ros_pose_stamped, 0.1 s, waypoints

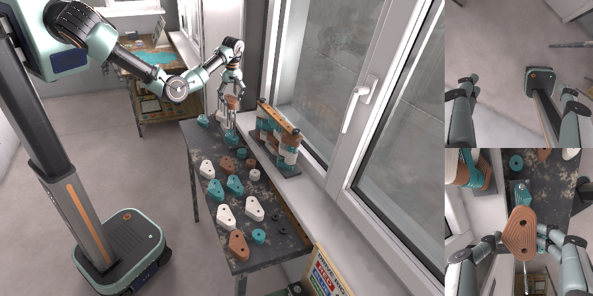R 569 -403 210, 0 0 -100, -83 56 0, 52, tips 0 -36 145, 12 33 146, -12 33 146. L 424 326 176, 0 0 -100, 0 -100 0, 126, tips 0 75 145, 12 -74 147, -12 -74 147. Base. Camera -295 -1039 782, 61 49 -62, 62 -78 0
right_pose: {position: {x: 0.5693, y: -0.4034, z: 0.2103}, orientation: {x: -0.468, y: 0.884, z: 0.001, w: 0.002}}
right_gripper: {position: 0.0519}
right_thumb: {thumb_x: 0.0000, thumb_y: -0.0356, thumb_z: 0.1448}
right_index: {index_x: 0.0115, index_y: 0.0333, index_z: 0.1464}
right_middle: {middle_x: -0.0115, middle_y: 0.0335, middle_z: 0.1463}
left_pose: {position: {x: 0.4244, y: 0.3265, z: 0.1760}, orientation: {x: 1.000, y: 0.000, z: 0.000, w: 0.000}}
left_gripper: {position: 0.1261}
left_thumb: {thumb_x: 0.0000, thumb_y: 0.0751, thumb_z: 0.1454}
left_index: {index_x: 0.0115, index_y: -0.0741, index_z: 0.1465}
left_middle: {middle_x: -0.0115, middle_y: -0.0741, middle_z: 0.1465}
base: {forward: 0.0000, left: 0.0000, turn_left: 0.000}

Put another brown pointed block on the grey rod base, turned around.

right_pose: {position: {x: 0.5694, y: -0.4035, z: 0.2038}, orientation: {x: -0.466, y: 0.885, z: 0.000, w: 0.001}}
right_gripper: {position: 0.0373}
right_thumb: {thumb_x: 0.0000, thumb_y: -0.0122, thumb_z: 0.1389}
right_index: {index_x: 0.0115, index_y: 0.0164, index_z: 0.1425}
right_middle: {middle_x: -0.0115, middle_y: 0.0165, middle_z: 0.1424}
left_pose: {position: {x: 0.4238, y: 0.3262, z: 0.1764}, orientation: {x: 1.000, y: 0.000, z: 0.000, w: 0.000}}
base: {forward: -0.0004, left: 0.0004, turn_left: 0.001}
